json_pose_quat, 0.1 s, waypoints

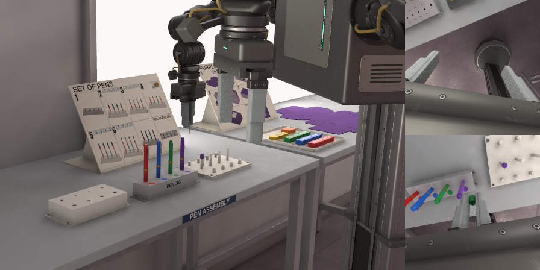R 243 -540 1048, 0 0 -100, -84 -55 0, 11. L 435 413 1271, 0 0 -100, 0 -100 0, 110. Base. Camera 730 1197 1465, -29 -93 -25, -96 29 3
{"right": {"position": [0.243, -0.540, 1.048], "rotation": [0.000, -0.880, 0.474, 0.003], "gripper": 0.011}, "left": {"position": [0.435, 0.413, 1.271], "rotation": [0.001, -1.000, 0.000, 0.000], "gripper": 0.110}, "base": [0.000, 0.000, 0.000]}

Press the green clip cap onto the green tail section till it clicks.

{"right": {"position": [0.299, -0.492, 1.061], "rotation": [0.000, -0.883, 0.469, 0.002], "gripper": 0.000}, "left": {"position": [0.434, 0.415, 1.270], "rotation": [0.000, -1.000, 0.000, 0.000]}, "base": [0.000, 0.000, 0.001]}
